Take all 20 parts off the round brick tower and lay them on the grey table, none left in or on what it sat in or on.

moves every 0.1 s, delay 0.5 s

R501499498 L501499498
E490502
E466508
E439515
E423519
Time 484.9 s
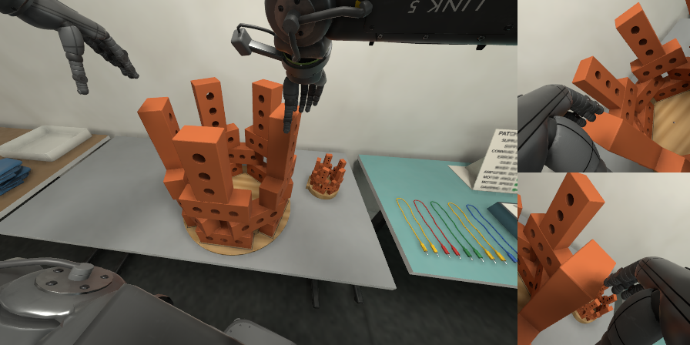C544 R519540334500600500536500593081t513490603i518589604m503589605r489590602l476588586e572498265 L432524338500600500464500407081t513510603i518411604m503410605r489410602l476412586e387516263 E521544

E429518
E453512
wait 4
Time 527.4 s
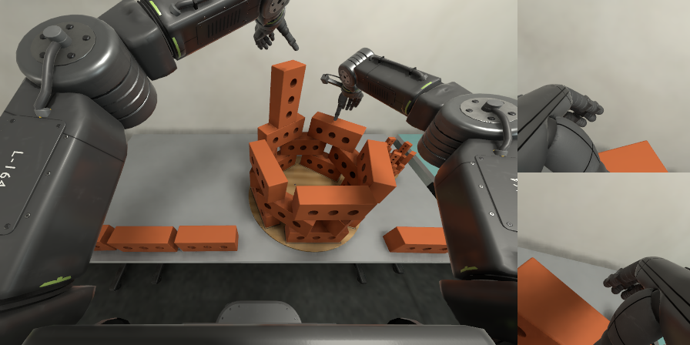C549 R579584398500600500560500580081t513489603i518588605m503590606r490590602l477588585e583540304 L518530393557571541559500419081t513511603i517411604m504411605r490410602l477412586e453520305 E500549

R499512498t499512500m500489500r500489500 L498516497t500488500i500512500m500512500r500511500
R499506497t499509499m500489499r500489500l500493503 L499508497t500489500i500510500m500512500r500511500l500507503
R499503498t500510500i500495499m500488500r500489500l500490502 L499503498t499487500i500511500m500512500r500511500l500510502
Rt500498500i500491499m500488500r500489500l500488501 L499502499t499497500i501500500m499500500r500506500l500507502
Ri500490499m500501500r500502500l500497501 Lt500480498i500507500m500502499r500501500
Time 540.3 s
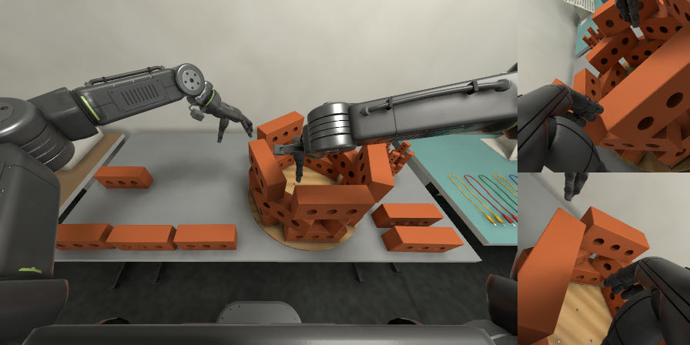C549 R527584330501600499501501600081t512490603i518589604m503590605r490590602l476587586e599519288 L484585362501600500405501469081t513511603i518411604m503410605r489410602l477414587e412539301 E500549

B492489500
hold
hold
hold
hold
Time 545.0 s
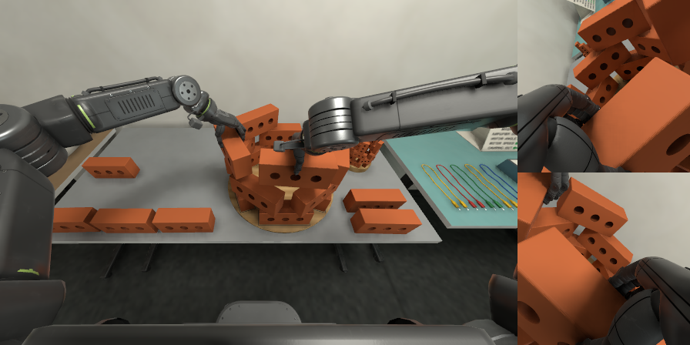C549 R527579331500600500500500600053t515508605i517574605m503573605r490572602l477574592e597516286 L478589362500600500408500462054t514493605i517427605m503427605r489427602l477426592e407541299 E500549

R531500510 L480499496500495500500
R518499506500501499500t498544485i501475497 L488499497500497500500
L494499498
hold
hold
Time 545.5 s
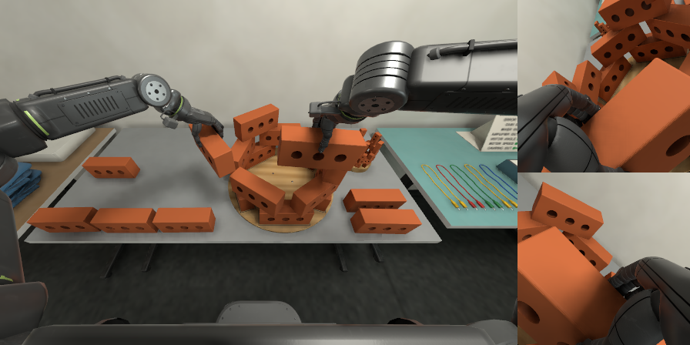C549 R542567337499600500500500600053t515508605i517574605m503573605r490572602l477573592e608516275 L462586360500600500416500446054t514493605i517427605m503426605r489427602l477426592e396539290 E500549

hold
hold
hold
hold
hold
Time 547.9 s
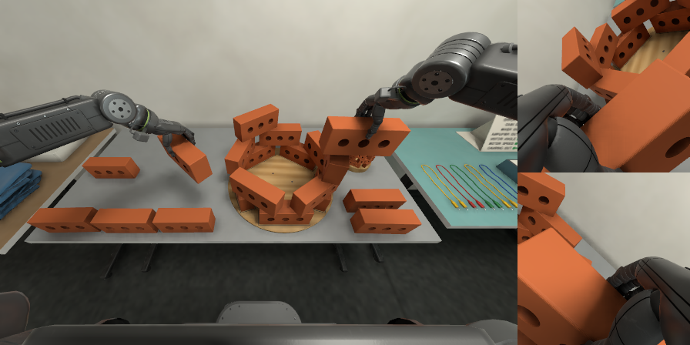C549 R576568351500600499499501600054t512507604i518573605m504573605r490573602l477574592e620528265 L438593356501600499431500428054t512493605i518427605m503426605r489427602l477426592e384543276 E500549

R559508523 L450518492499486501500
R542527516e494509516 L450518492499486501500
R523547509e499516509 L451520491499486501500
R508562503501500499500e502519504 L453523491500486500500
R501568500e502520503 L455526491500486500500
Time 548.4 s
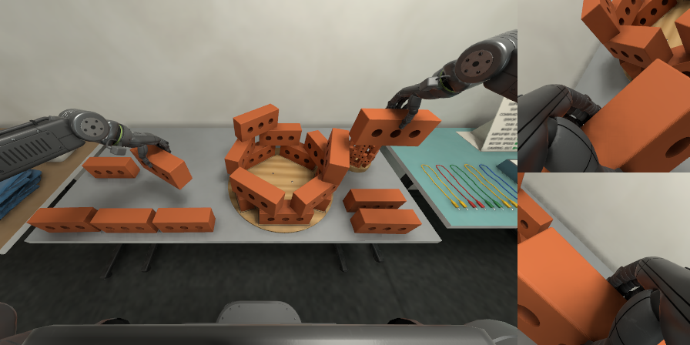C549 R606568363500600498497502600054t512507604i518573605m504573605r490573602l477574592e620532267 L415601353501600498449499414054t512493605i518427605m503426605r490427602l477426592e377547264 E500549

R499569499 L458531492500486500500
R499570499 L462535493499486501500
R499570499 L468540494499486501500
R498570499 L475543495499486501500
R498569498e493526514 L484544497500488501500
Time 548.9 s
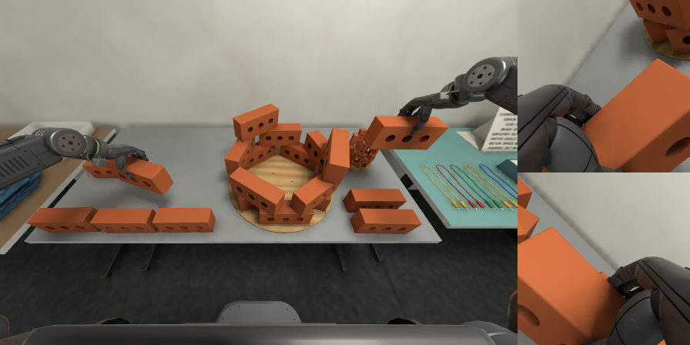C549 R620584368501600498496502600054t512507604i518573605m504573605r490573602l477574592e620538271 L394610350501600497467498406054t512493605i518427605m503426605r490427602l477426592e374550257 E500549

R498569499e489529517 L491542497500490501500
R499565499e487528518 L496539498500493500500t502456486r500506500l499502500
R498560499 L499535499
R499551499 L500530499
R498543499 L500524499
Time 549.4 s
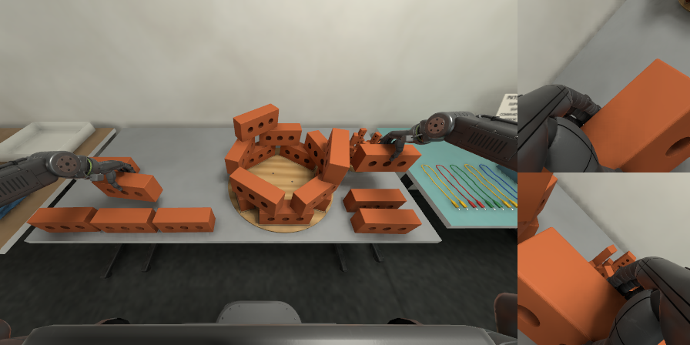C549 R621610368502600498496502600054t512507604i518573605m504573605r490573602l477574592e619546274 L381624348502600496485497401054t512493605i518427605m503426605r490427602l477426592e375553257 E500549

R498533499 L500518499l500503501
R498523499t503544485l499499500 L500513499
R499513498 L500508499
hold
hold
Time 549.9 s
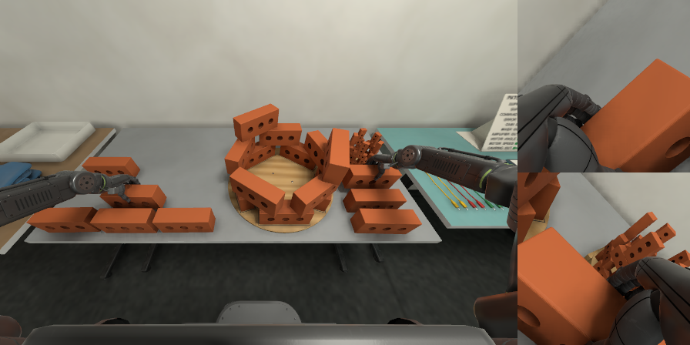C549 R620637368501600498496502600054t511507604i518573605m504573605r490573602l477575592e615558280 L378641347502600496495496400054t512493605i518427605m503426605r489427602l477427592e377557262 E500549

Lt503456485l500502500
hold
R500500499
hold
Ll500503501
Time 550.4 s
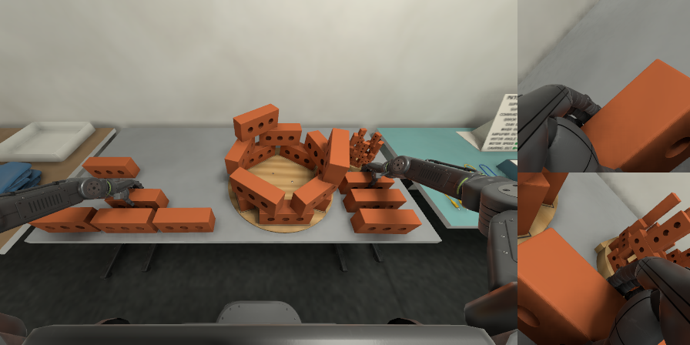C549 R620647368501600498496502600054t512507604i518573605m504573605r490573602l477574592e612565282 L378647347502600496495496400054t512493605i518427605m503427605r489427602l477427592e378560265 E500549

Rt500524496i499488499m500494499r500497500 L501499499t500476496i500513499m501507499r500503500l500502500
R500499499t499500500i500499500m500499500r500500501l500501500 L501498499t499500500i500501500m500501500r500501500l500501500
R500498499t500499500i500501500m500501500r500501500 Lt500501500i500499500m500499500r500499500l500499500
Rt500499500i500502500m500502500r500502500l500502499 L501497499t500501500i500498500m500498500r500498500l500497500
R500494499t500499500i500503500m500503500r500503499l500503499 L501495499t501500500i500497500m500497500r500497500l500499500
R500487499t500499500i500503500m500503500r500503500l499503499 L500491499t500501500i500497500m500497500r500497500l500497500e500493500
R499475499500498500500t500490499i500509500m500509500r500509500l499510496 L500485499t500509499i500492500m500492500r500492500l500494498
R498462498500496500500t501488499i500512499m500513500r500511500l500509496 L501476499t500511500i500490500m500489500r500491500l499490496
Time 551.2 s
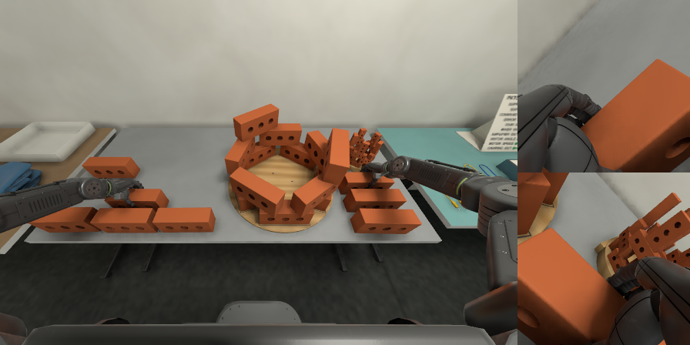C549 R620647368502600498496502600057t512504604i518574605m504574605r490573603l477575592e612565282 L378647347502600496495496400057t512496604i518426605m503426605r489427602l477427591e378560265 E500549

R498450498500492500500t501486499l500508496 L504468501501498500500t500506500i500493500m500493500l500495498
R497440498500489501500t501492499r500507500l500505497 L509460505501495500500t500506500i500494499m500493500r500492500l500494497
R494434497500486501500t500497500e512474487 L517459511501493500500t500505499l500494497
R491433496500484501500m500501500r500503500 L525463517500491501500
R488433496500484501500 L531468522500491501500
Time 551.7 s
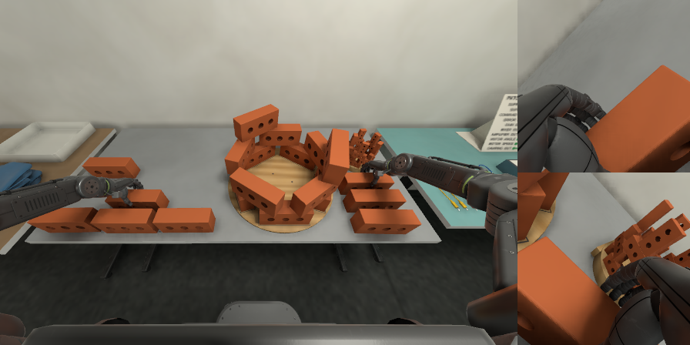C549 R620643368502600498495502600069t512499604i518582606m503580605r490580603l476581589e613563282 L378644347502600496495496400068t513500604i518419606m503420605r489420602l477421590e377558264 E500549

R485434495500484501500 L535472525500490501500
R480435494500484501500e504489495 L537474525501491500500e511489526
R474437492500483501500e501479496 L538475526501491500500
R467441491500483501500 L538474526501491500500
R460445489500484501500 L538475526501490500500
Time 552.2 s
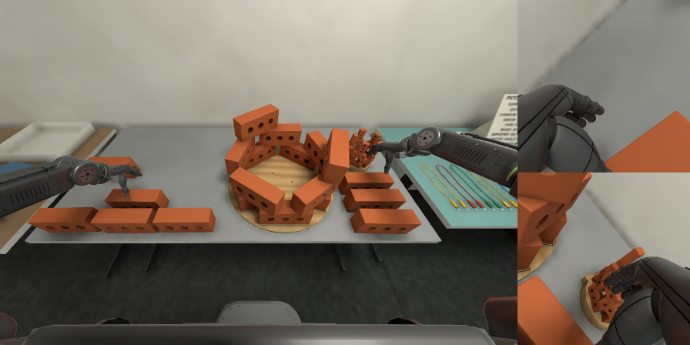C549 R618617368502600499477501597081t513489603i518589604m503589605r490590602l477585587e619552276 L384628352502600497504497400081t513510603i518412605m503411606r489410602l477412586e376553261 E500549

R453453488499484500500 L537475526501490500500
R448459486499484500500 L537475526500491501500
R443466485500483501500 L537475526500491501500
R440473484500483501500e494487506 L538475526501491501500
R437481483500483501500 L538475526501491500500
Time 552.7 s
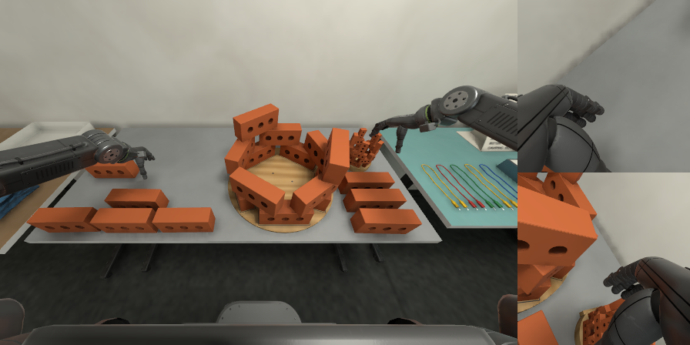C549 R608591365501600500455501589081t513489603i518589604m503590605r490590602l477586587e620544271 L400617363501600498517498402081t513511603i518412605m503411606r489410602l477412586e380548271 E500549

R435487483499484501500 L538475525501491500500
R434494483499484501500 L537475525501491500500
R434499483500484501500 L537475526501491501500
R434504483500484501500e486496519 L538475526501491501500
R434508482500484501500e483496522 L538475526501491501500
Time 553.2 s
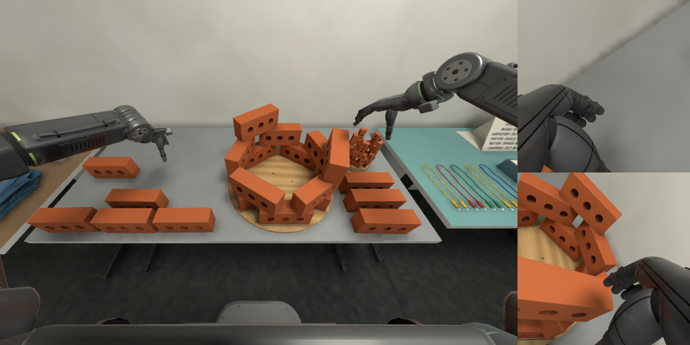C549 R583575359501600500434501575081t513489603i518589604m503590605r490590602l477586587e619537272 L417606375501600499532498405081t513511603i518412605m503411606r489410602l477412586e392543287 E500549

R434511482500483501500e481495523 L538475525501491500500
R435514482500483501500e478498526 L537475525501491500500
R437516483500484502500e476500527 L535477524501491501500
R440516484500485502500e475502527 L532479522501492501500
R447515486500487501500e475502525 L527482517501493501500
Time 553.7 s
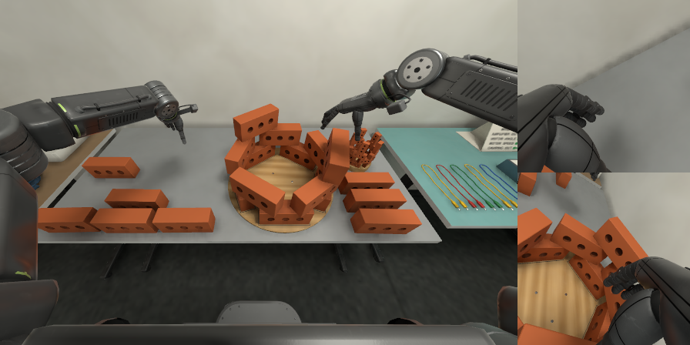C549 R558575353501600500420501560081t513489603i518589604m503590605r490590602l477586587e616535276 L431597385500600499544499410081t513511603i518412605m503411606r489410602l477412586e404540297 E500549

R457512488500489501500 L521485513501495500500
R470509491500492501500 L514490508501497500500
L507494503501498500500
hold
R498500498
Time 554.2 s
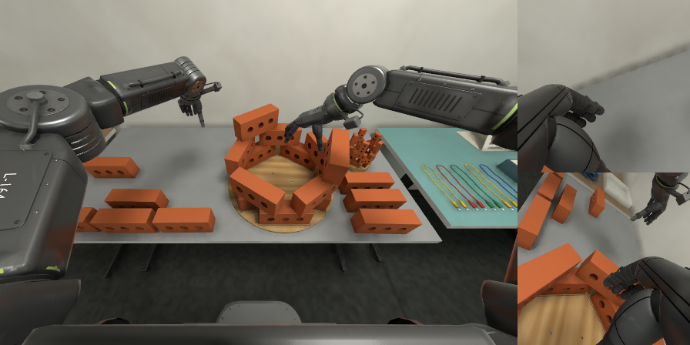C549 R532581347500600500408500540081t513489603i518589604m503590605r490590602l477586587e607534286 L446587396500600499555499416081t513511603i518412605m503411606r489410602l477412586e424538306 E500549

hold
hold
hold
hold
hold
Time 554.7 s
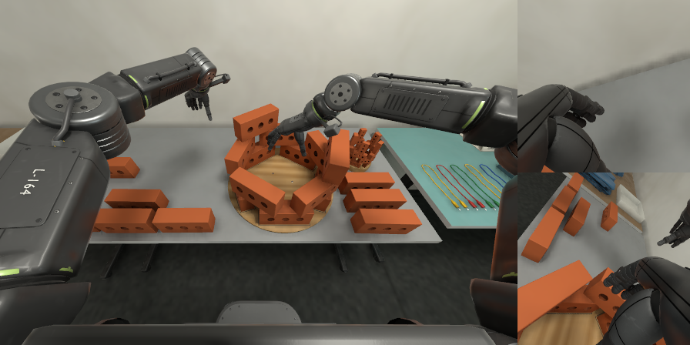C549 R522584345500600500405500531081t513489603i518589604m503590605r490590602l477586587e602534291 L451584399500600500558500419081t513511603i518412605m503411606r489410602l477412586e434538309 E500549

hold
L499500498
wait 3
B500499500
B502493500
B507481500
B512467500
L506499501 B516455500
B519447500
B520442500
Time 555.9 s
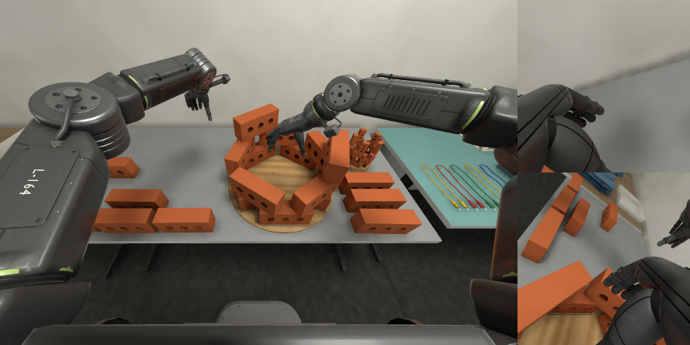C549 R522584345499600500405499531081t513489603i518589604m503590605r490590602l477586587e602534292 L451584399500600500558500419081t513511603i518412605m503411606r489410602l477412586e434538309 E500549

B520441500
B520443500
B518450500
B514460500
B510472500
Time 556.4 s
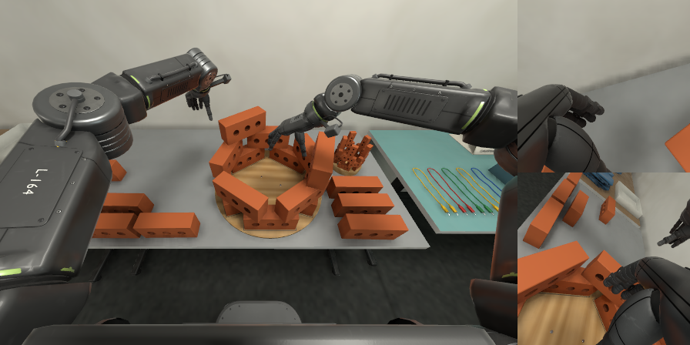C549 R522584345499600500405499531081t513489603i518589604m503590605r490590602l477586587e605535293 L451584399500600500558500419081t513511603i518412605m503411606r489410602l477412586e437538310 E500549

B505485500
hold
hold
hold
hold
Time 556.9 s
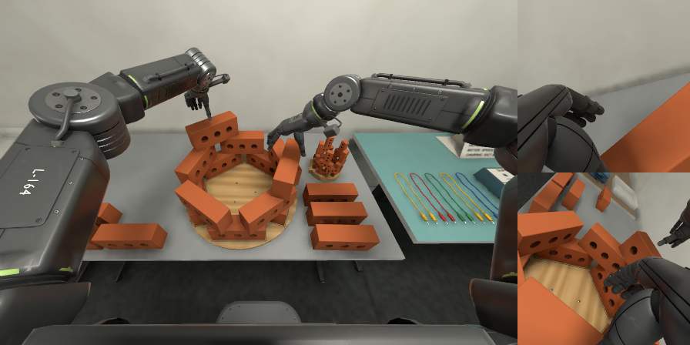C549 R521584345499600500405499531081t513489603i518589604m503590605r490590602l477586587e600534291 L450584399499600500558500419081t513511603i518412605m503411606r489410602l477412586e432538309 E500549

hold
hold
hold
hold
R498509499 L501509498
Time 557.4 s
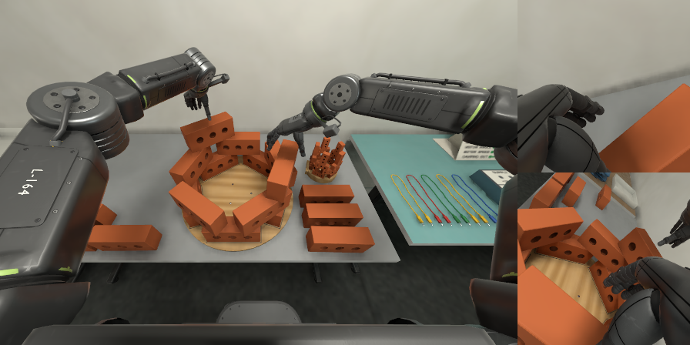C549 R522583345500600500405500531081t513489603i518589604m503590605r490590602l477586587e602534292 L451584399500600500558500419081t513511603i518412605m503411606r489410602l477412586e434538309 E500549

R498520500500501499500 L503520500
R499531500 L503530500
R499533500t500505501i499494501m500497500r500497500l500497502 L501533500t500497501i500503501m501502500r500503500l500502501
R500529499t500510501i499489501m500492500r500492500l500493504 L500528499t500492502i500508501m501508500r500508500l500506503
R500522498t500513501i500486501m500488500r500489500l500490505 L500521498t500489501i500512501m500511500r500512500l500508504
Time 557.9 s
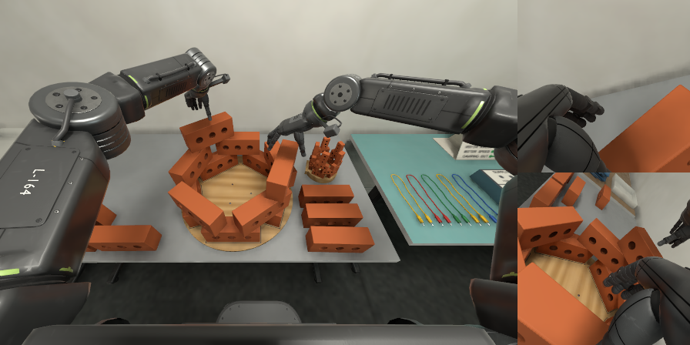C549 R522584345499600500405499531081t513489603i518589604m503590605r490590602l477586587e602534292 L451584399500600500558500419081t513511603i518412605m503411606r489410602l477412586e434538309 E500549

R500513498t500512501i500488500m500488500r500489500l500490504 L500513497t500488501m500511500r500511500
R500507498i500489500m500488500r500489500l500488502 L500507497t500490500i500502499m500511500r500512500l500505503
R499504499t500494500i500498500m500488500r500489500l500488501 L499503498t500490500i500489499m500512500r500512500l500509502
Ri500502500m500488500r500489500l500498500 L499502499t500490500m500512500r500512500l500511502
Rt500496500i500501500m500495500r500494500l500504500 Lt500494500i500502500m500501499r500501500l500504501
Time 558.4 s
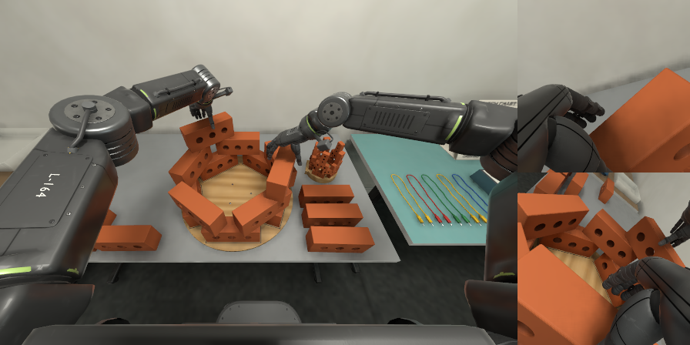C549 R521595345500600500405500532079t513493604i517583605m503587605r490587602l477583588e601539293 L452595400500600500558500419081t513508604i518415606m503413606r489413602l477414587e435544310 E500549

R500499499t501522501i500491500m500502500l500503499e498497501 L500499498t501475498i500518501m500503499r501501500l500497499
R501495499t502543497i500481498m500500499r500497499l500500499 L500497498t502459491i499527500m500507498l500497499
R500490499500501500500t504552491i500476496m500494498r500495499l500499500 L500494498t503457488i499523498m500512498r501506499l500501500
R500484499500504500500t502542491i499476495m500488497r500493499l500498500 L500491498t502458487i499522497m501516497l500503501
R498480499500508500500t501539491i499474495m500487497r501491499l500496501 L500487497m501517497l500503501
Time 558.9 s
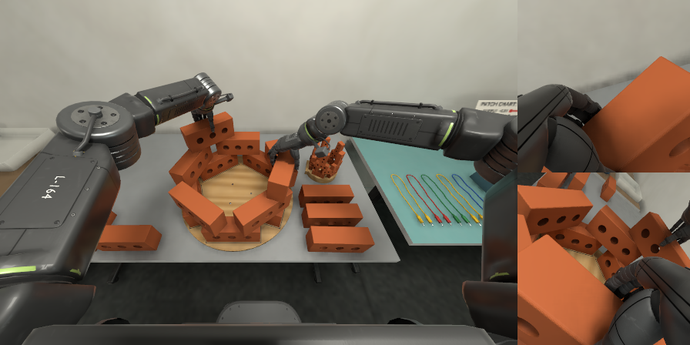C549 R521598345500600500405500532064t512494605i518572606m503569605r490569602l477568592e601541294 L452599400500600500558500419062t513497605i518415605m503428606r489429602l477427592e435546310 E500549

R496477501501513500500l500498500 L499482498t500460487r501508500
R492476504500516500500m501488498l500499500 L499479498t500459487l500501500
R486478508500518500500t500540491 L499478498
R483483511500519500500e480477507 L500479498
R481489512501518500500 L500482498
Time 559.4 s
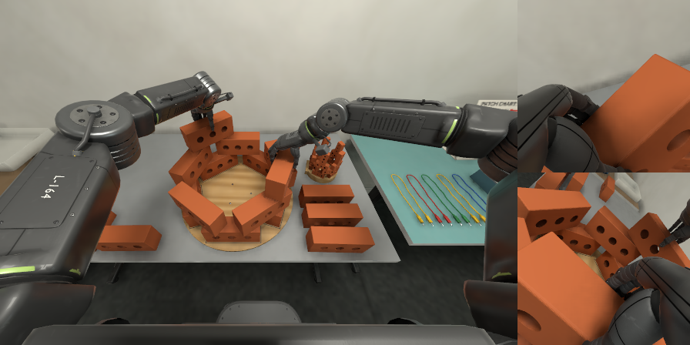C549 R521596345500600500406500533054t514505606i518572606m503572605r489571602l477572592e601539293 L452597400500600500558500419054t515492605i517425606m503426605r489427602l477426592e435545310 E500549

R483493511501515500500 L500486498t499459487i500522498l501501500
R489496507501510500500 L499491498
hold
Rt499540491l500498500
R500499499 Lt498459487l500502500
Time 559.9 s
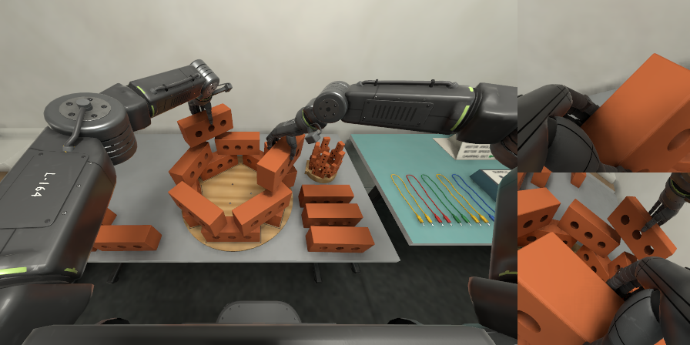C549 R518587348500600499416500554054t514504605i517571605m503571605r490570602l477570592e598531294 L452590400500600500558500419053t515492605i517426606m503426605r489427602l477427592e434542310 E500549

hold
hold
B501502500
B502508500
Rt499541491l501498500 B504516500
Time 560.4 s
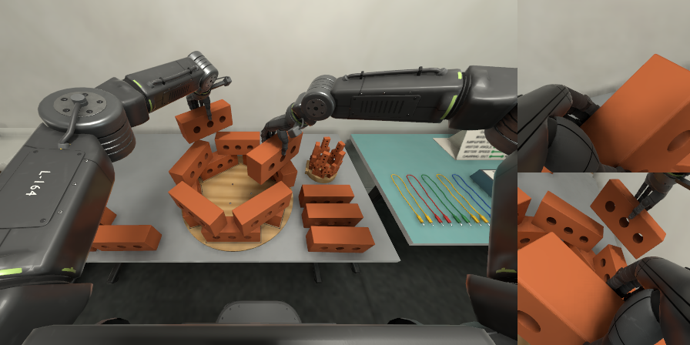C549 R514586351500600500424500565054t514504605i517571605m503571605r490570602l477570592e592526295 L452586400500600500558500419054t514492605i517426606m503426605r489427602l477427592e435540310 E500549

B507526500
B509534501
B511542501
B513549501
B515556501
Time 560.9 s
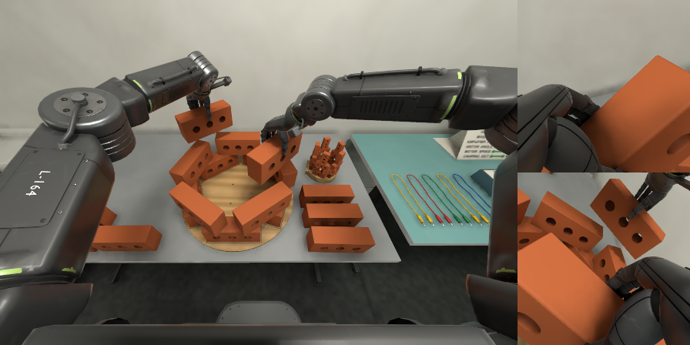C549 R513586351500600500424500565054t513504605i517570605m503571605r490570602l477570592e591526296 L451586400500600500558500419054t513493605i517426606m503427605r489427602l477427591e434540310 E500549

B516560501
B518564502
B518567502
Rt499541491l499497501 B519570502
Lt500458487i500521498m501515497l499503501 B519570501
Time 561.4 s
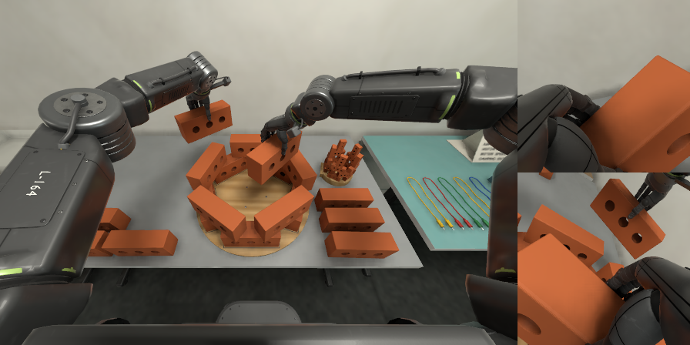C549 R513586351500600500424500565054t512504605i517570605m503571605r490570602l477570591e592526296 L451586400500600500558500419054t513493605i517426606m503427605r489427602l477427591e434540310 E500549

B519569501
Ri500476495l500498500 B518567501
R501499498 B517565502
B516561502
B515555501
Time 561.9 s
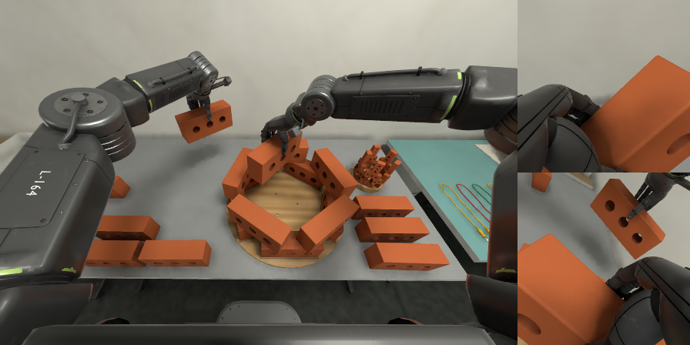C549 R513586351500600500424500565054t512504605i517570605m503571605r490570602l477570591e592526295 L452586400500600500558500419054t513493605i517426606m503427605r489427602l477427591e435540309 E500549

B513549501
B511542501
B509534501
L503498497 B507526500
B505517500
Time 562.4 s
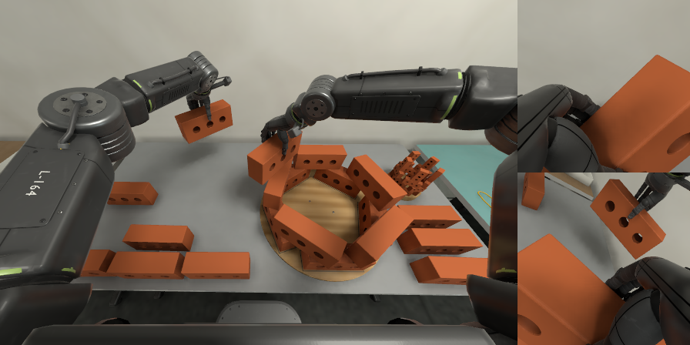C549 R514586351500600500424500565054t511504605i517570605m503570605r490570602l477570592e593526295 L452586400500600500558500419054t513493605i518426606m503427605r489427602l477427592e435540309 E500549

Ll500502500 B502508500
hold
hold
hold
Rt501541491l501497500
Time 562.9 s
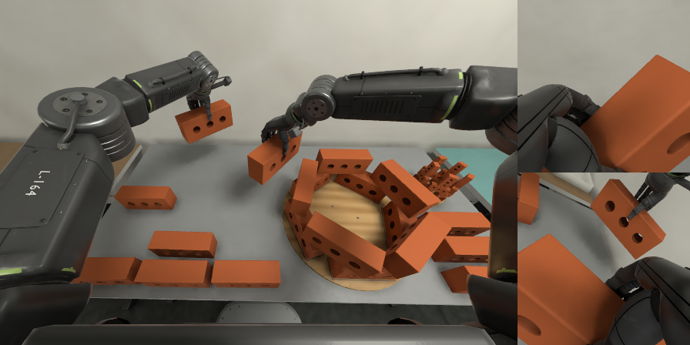C549 R514586351500600500424500565054t511504605i517570605m503570605r490570602l477570591e594526295 L452586400500600500558500419054t513493605i518426606m503427605r489427602l477427592e436540309 E500549

hold
hold
hold
hold
R498505501500503500500 L493504494500502500500
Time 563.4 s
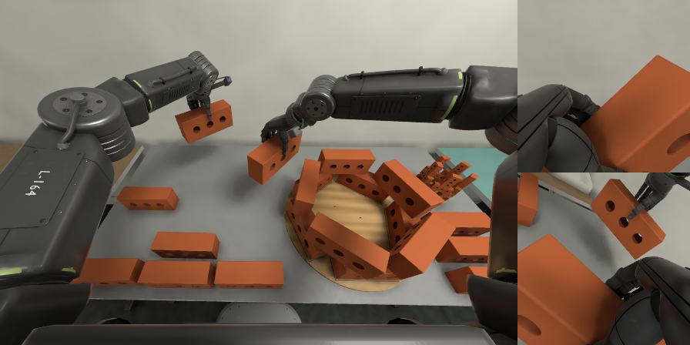C549 R513586351500600500424500565054t511504605i517570605m503570605r490570602l477570591e592526296 L452586400500600500558500419054t513493605i518426606m503427605r489427602l477427591e434540310 E500549

R495513503500506500500t502541491m500490498l499497501 L484510491500504500500
R490523507500511500500 L472519486500508500500
R487529509501514500500 L462525482499510499500
R486534511501517500500 L456531478499513499500
R485537511501518501500 L452533476499514499500
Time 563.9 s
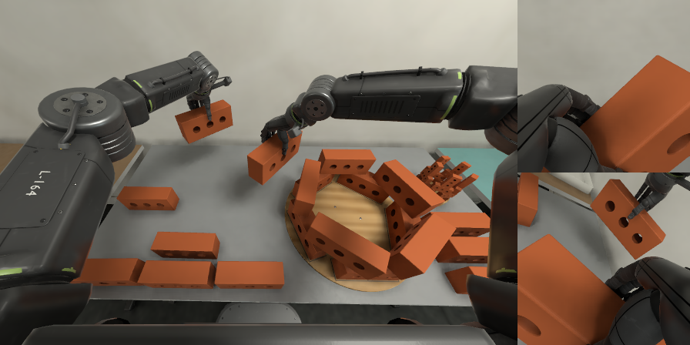C549 R513586351500600500424500565054t511504605i517570605m504570605r490570602l477570591e592526295 L452586400500600500558500419054t513493605i518426606m503427605r489427602l477427591e435540310 E500549

R486539512501518501500r500492499l500499500e471516517 L451534475499514499500e450513475
R486539512501518501500 L451534475499514499500e457513475
R486539512501519500500 L451535475499514500500
R486539513501519500500 L451535475499514500500
R485539513501519500500 L451535476499514500500
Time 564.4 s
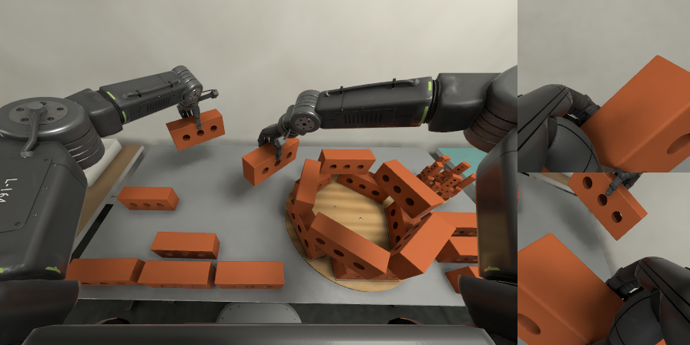C549 R510595355500600500435500576054t512504605i517570605m503570605r490570602l476570592e586528299 L441594395500600500549500413054t513493605i518426606m503427605r489427602l477427591e419542305 E500549

R486539513501519501500 L451535476499514499500
R487539512502519501500 L451534476499514499500
R488540511502519501500 L451534476500514499500
R490541509501519500500e476550504 L453536476500514500500e486516481
R492540507501518500500e477550501 L457538478500513500500
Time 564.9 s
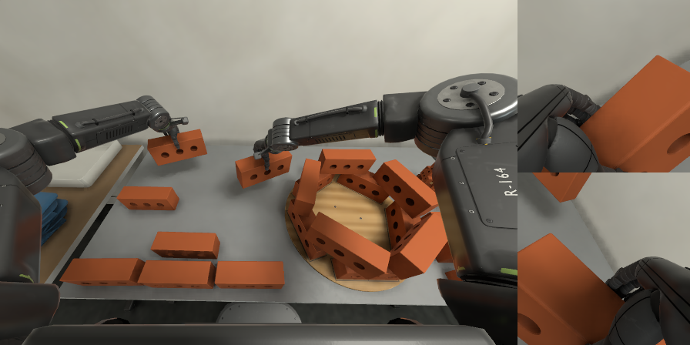C549 R504612361500600501458499591054t512504605i517570605m503570605r489570602l477570592e575536306 L420609385500600499529499404054t513493605i518426606m503427605r489427602l477427591e399548294 E500549

R496538504501516500500e481545498 L466540482500512500500
R498534502501513501500e480533498 L476540487500511500500
R500528500501508501500 L486538492500508500500
R501524499501504500500 L494533496500505501500
R501518498 L499526498500503501500
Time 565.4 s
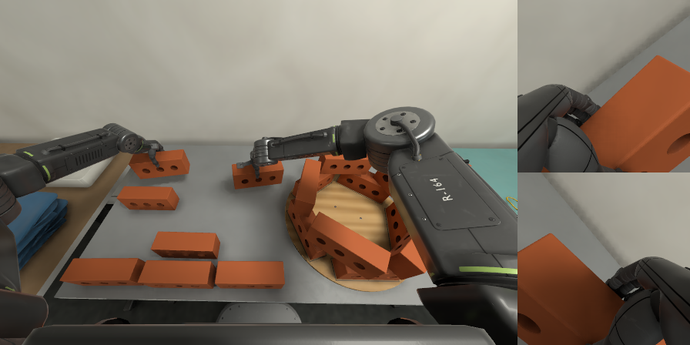C549 R498629366499600502484498599054t512504605i517570605m503570605r489570602l477570592e563551310 L399625376501600497509497400054t512493605i518426606m503427605r489427602l477427591e389556283 E500549

R501513499t500541492i500477496l501498500 L501518498
R501507499 L502510498r500507499l500503501
R501503499
hold
hold
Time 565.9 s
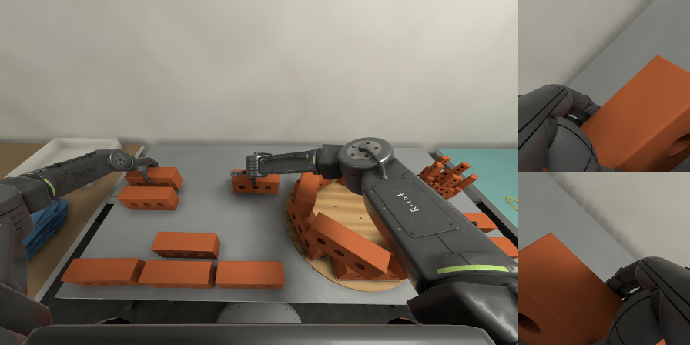C549 R497643368499600502500498600054t512504605i517570605m503570605r489570602l476570592e557565310 L388642371501600497494497400054t512493605i518426606m503427605r489427602l477427591e390565282 E500549

R501499499t500532496i500482498m500492499r501494499 Lt500467493i500516499m501511499r500506500l500501500
R501498499t500511500i500494500m500497500r500498500l500499500 L501498499t500488499i500505500m500504500r500502500
R501497499t500499500i500501500m500501500r500501500l500501500 L501497499t500501500i500499500m500499500r500499500l500499500
R501496499t500499500r500502500l500502500 L501496499t500501500i500499500m500499500r500498500l500500501
R501494499t500499500i500502500m500502500r500502500l500503500 L502489498t500501500i500498500m500498500r500498500l500497500
